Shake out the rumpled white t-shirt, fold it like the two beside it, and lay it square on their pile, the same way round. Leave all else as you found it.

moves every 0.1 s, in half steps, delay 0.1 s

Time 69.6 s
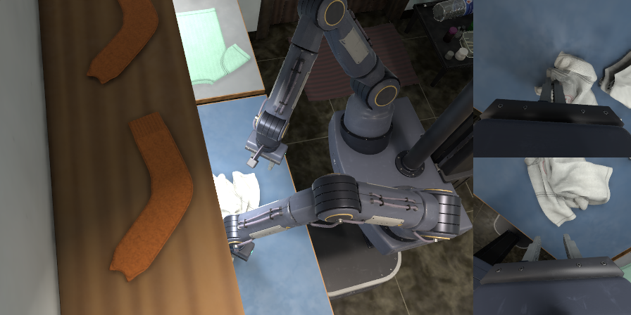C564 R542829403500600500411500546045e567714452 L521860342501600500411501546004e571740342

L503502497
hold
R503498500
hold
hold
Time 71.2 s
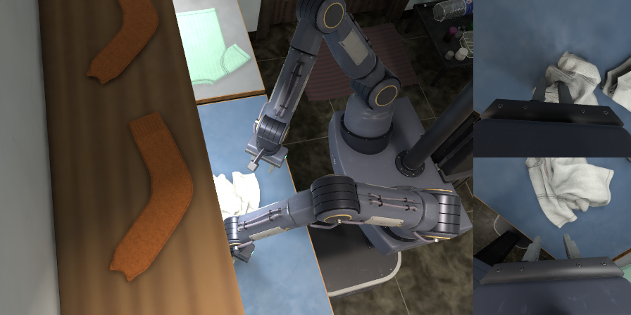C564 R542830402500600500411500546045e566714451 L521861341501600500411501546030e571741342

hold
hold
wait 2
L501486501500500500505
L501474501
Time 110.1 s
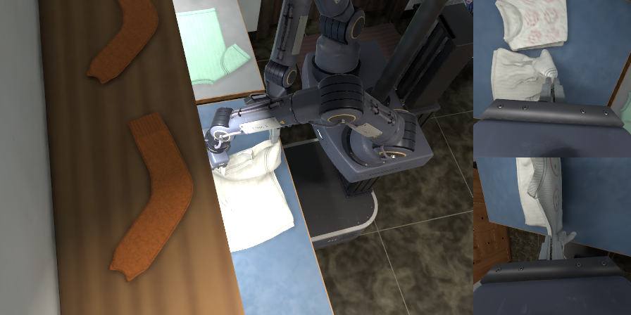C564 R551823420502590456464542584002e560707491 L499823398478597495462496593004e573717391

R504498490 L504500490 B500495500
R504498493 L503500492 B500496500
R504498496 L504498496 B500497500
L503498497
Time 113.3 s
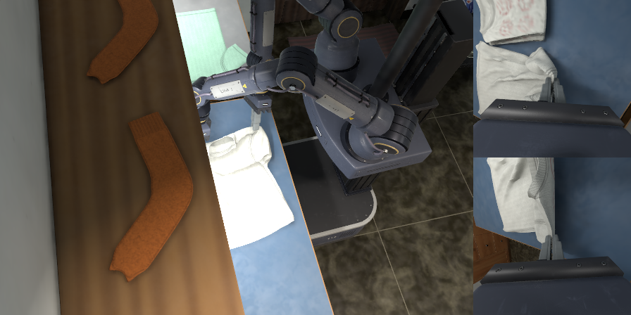C564 R539846444501586449465548580002e535726511 L487845422488594467456524586004e554741427

R491520528496494499500 L491522528489498497500
R491520528496496499500 L493522530490496499500
R491520528496496499500 L496520530490496499500
R496516521497496500500 L496514521493498499500
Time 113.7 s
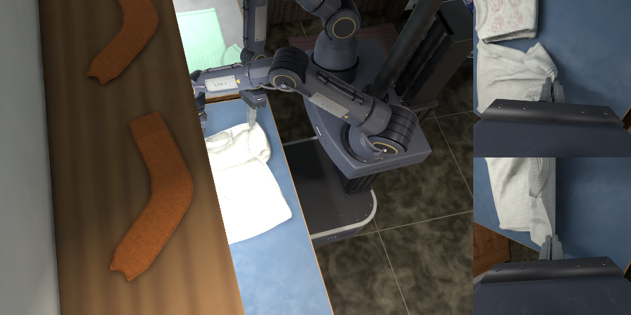C564 R536851450504584446462551577002e531734523 L485850429491591460455532583004e552751434

R499512516 L497510514496500499500
R501506507500498500500 L500506506
R501502501 L501502501
hold
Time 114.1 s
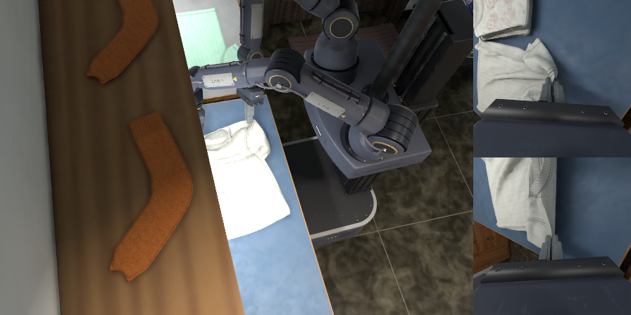C564 R535854454505583445461552576002e530739529 L484853432493590456455536582004e551757438

hold
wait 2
R503506503497500500500 L500504503497498500500
R501514507497498500500 L499512507496498499500
R497522511496498499500 L499524510494498497500
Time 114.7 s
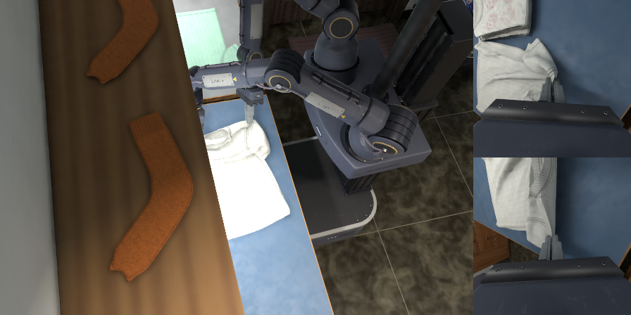C564 R535854454505583445461553575002e530740530 L484853433493590456454536581004e551758438

R497528514497496497500 L497530511492498497500
R497530517496496499500 L497532514492498497500
R497530514496496499500 L496530516492498497500
R500524511 L497524511493498499500
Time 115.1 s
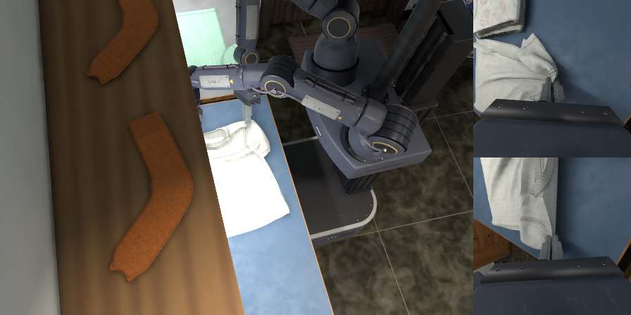C564 R534860458508582443459555573002e528749537 L483860436496587451454542578004e550770441

R500516508499498499500 L499518507
R501508504 L500508503497500500500
hold
hold
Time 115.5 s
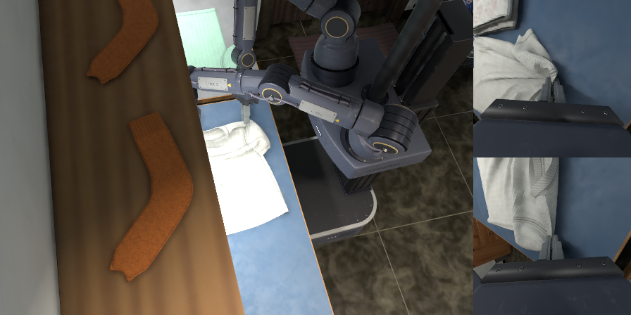C564 R534864460509580441459557571002e528755541 L482864438498585448454545576004e550781443

hold
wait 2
R501498499500500500528 L503500497501500501526
hold
L503498500
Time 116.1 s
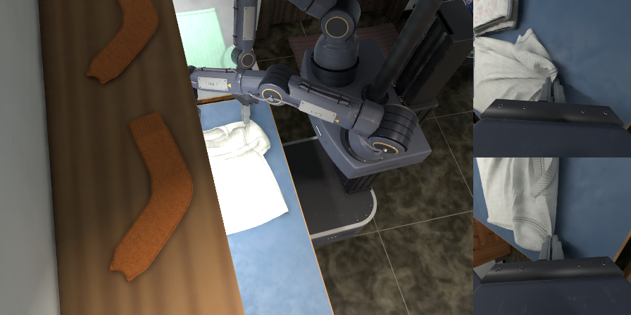C564 R533864460510581441459557571002e528755541 L482864438497585448454545576004e550781443

hold
hold
hold
hold
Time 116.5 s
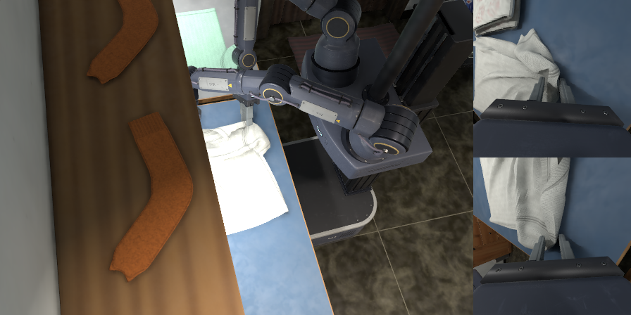C564 R534863458510580441458557571028e528755541 L482863437497585448454545576029e550780442

hold
hold
hold
hold
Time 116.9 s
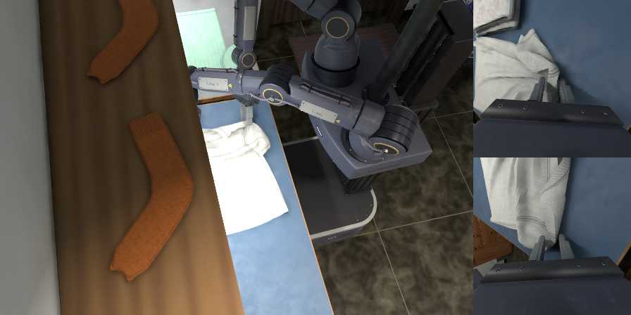C564 R534863458510580440459558570027e528755542 L482863437498585447454546576029e550780442

hold
hold
R494500517503502503518 L497490514503500500516
R491490525 L494476525
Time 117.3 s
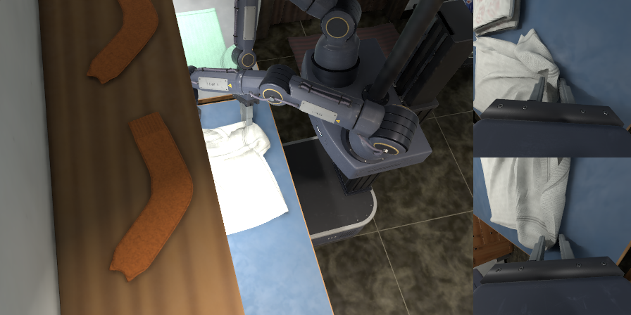C564 R534863458510580440459558570027e528755542 L482863437498585447454546576029e550781442

R493476533 L494456531
R496464530 L496444533504502501500
R499462524504500501500 L501440518513502501500
R499464518510500501500 L507444501520504500500
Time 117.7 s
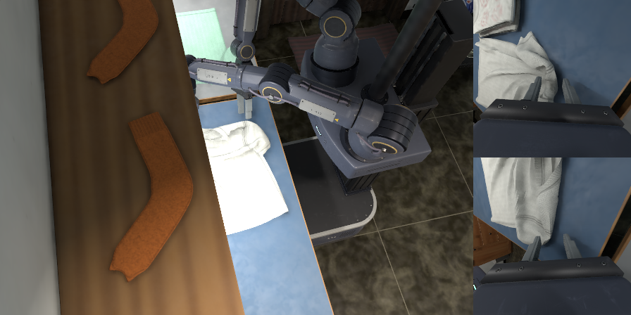C564 R532859465509580441459557571045e533750548 L480856444497586449454544577045e550780444

R497464511513500501500 L513444493525504500500
R499460510517502503500 L516438493530506502500
R501460510520502503500 L516438490530506502500
R500458508523502503500 L517440483527504499500
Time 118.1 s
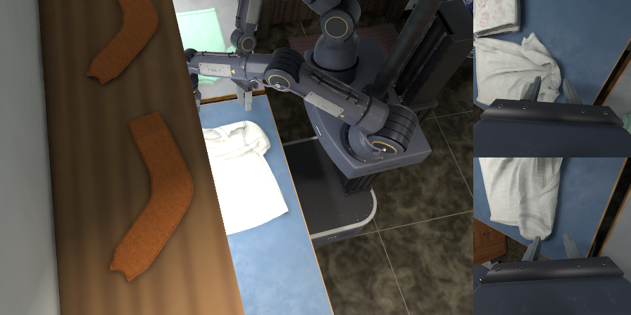C564 R531851468507586449459549577045e538737543 L482843444495594466457529585045e552755438

R497456508523504503500 L523448469521502499500
R499456507521504504500 L528460449513502499500
R499456507520502503500 L531468438508500497500
R497458506520502503500 L530470436508500497500
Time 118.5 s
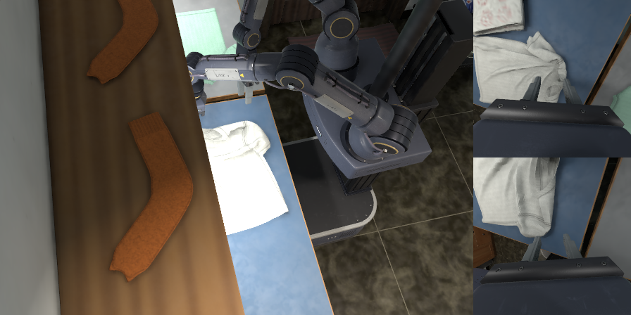C564 R531841471504593463459535584045e545720530 L487832437494598481459515590045e556738425

R490458496517502503500 L528468438507500499500
R484458484513500501500 L528466435506500497500
R479456479510500499500 L528466435507500496500
R477456477510500499500 L530468436508500497500
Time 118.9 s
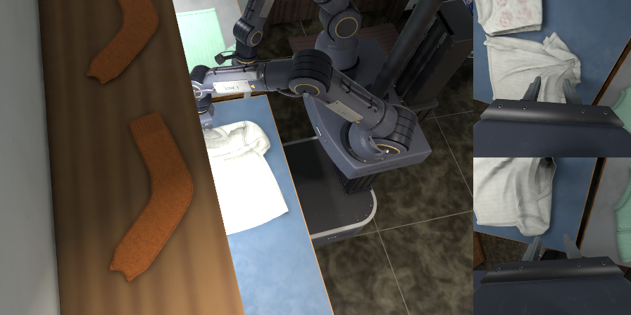C564 R528832470502597475460524588045e553712523 L493825424496599486459511591045e560728414

R477456477508500500500 L531468435507500499500
R480458477508500500500 L531468435506500497500
R480458477508500500500 L530468439506500497500
R476458479510500499500e497500489 L530468436507500499500
